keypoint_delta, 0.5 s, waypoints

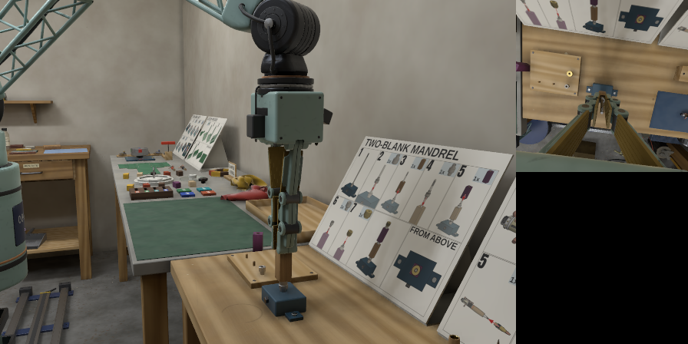R 44 224 729, 0 100 0, 33 0 -94, 13. Camera 346, 0 15 99, 100 0 0

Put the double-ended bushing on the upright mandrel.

R500504501503501491497501509
